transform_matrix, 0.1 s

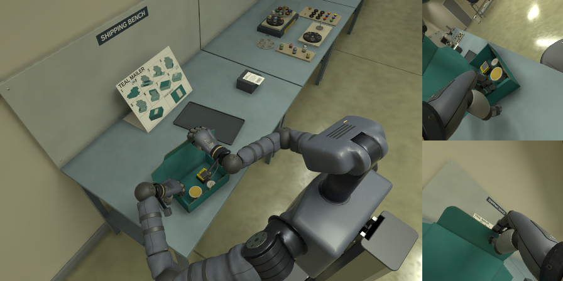R 588 55 276, 78 0 -63, 63 1 78, 0, tips 15 45 120, 17 56 124, 4 57 124, -13 58 122, -28 64 109. L 512 221 91, 9 -2 -100, 0 100 -2, 40, tips 14 -19 124, 20 -75 125, 4 -74 125, -13 -75 121, -27 -77 109. Base. Camera -2 478 1152, 47 -43 -77, -68 -74 -1
right matrix: -0.005 0.627 0.779 0.588 1.000 0.005 0.003 0.055 -0.002 0.779 -0.627 0.276; gripper: 0.000; thumb: 0.015 0.045 0.120; index: 0.017 0.056 0.124; middle: 0.004 0.057 0.124; ring: -0.013 0.058 0.122; little: -0.028 0.064 0.109
left matrix: -0.995 -0.001 0.095 0.512 -0.002 1.000 -0.016 0.221 -0.095 -0.016 -0.995 0.091; gripper: 0.040; thumb: 0.014 -0.019 0.124; index: 0.020 -0.075 0.125; middle: 0.004 -0.074 0.125; ring: -0.013 -0.075 0.121; little: -0.027 -0.077 0.109
base: 0.000 0.000 0.000

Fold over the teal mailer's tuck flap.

right matrix: 0.003 0.568 0.823 0.584 1.000 -0.002 -0.002 0.054 0.000 0.823 -0.568 0.249; thumb: 0.020 0.070 0.106; index: 0.019 0.039 0.117; middle: 0.005 0.049 0.120; ring: -0.012 0.051 0.120; little: -0.028 0.059 0.109
left matrix: -0.996 -0.001 0.088 0.514 -0.002 1.000 -0.002 0.222 -0.088 -0.002 -0.996 0.083; gripper: 0.042; thumb: 0.015 -0.019 0.124; index: 0.021 -0.078 0.126; little: -0.028 -0.077 0.109
base: 0.000 0.000 -0.001
